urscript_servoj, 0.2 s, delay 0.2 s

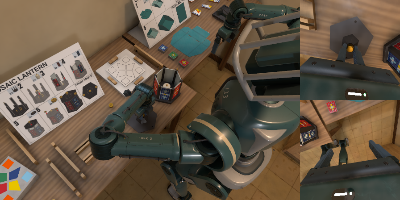R joints 101 74 -89 127 -80 98 -126, 343 -293 233, 0 0 -100, 0 -100 0, 110. L joints 87 49 -110 119 77 -71 79, 374 186 50, 0 0 -100, 12 -99 0, 21. Torso joints 381. Base. Camera 18 544 1039, 34 -38 -86, -67 -74 6
servoj([1.7686, 1.2921, -1.5488, 2.2234, -1.3973, 1.7053, -2.1978]) # right
rq_move(0) # right
servoj([1.5184, 0.8523, -1.9218, 2.0695, 1.3411, -1.2458, 1.3796]) # left
rq_move(206) # left
set_torso([0.381])
set_base([0.000, 0.000, 0.0000])

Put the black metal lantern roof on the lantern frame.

servoj([1.6307, 0.8886, -1.8530, 2.1249, 1.4767, -1.3515, 1.3159]) # left
rq_move(255) # left
